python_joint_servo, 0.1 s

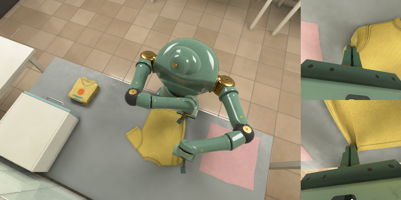R joints 130 -3 -87 107 -105 97 -99, 386 107 27, -2 10 -99, 0 -99 -10, 2. L joints 133 29 -97 88 142 -119 98, 621 158 56, 3 9 -100, 0 -100 -9, 3. Torso joints 80. Base. Camera 760 42 1060, -35 -17 -92, -39 92 -2
right.servo_j([2.276, -0.058, -1.518, 1.873, -1.832, 1.701, -1.732])
right.gripper.move(0.002)
left.servo_j([2.318, 0.510, -1.687, 1.535, 2.485, -2.081, 1.714])
left.gripper.move(0.003)
torso.move(0.080)
base.move(0.000, 0.000, 0.000)

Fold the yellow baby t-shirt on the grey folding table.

right.servo_j([2.265, -0.018, -1.498, 1.913, -1.838, 1.680, -1.717])
right.gripper.move(0.000)
left.servo_j([2.359, 0.446, -1.707, 1.505, 2.514, -2.107, 1.747])
left.gripper.move(0.000)
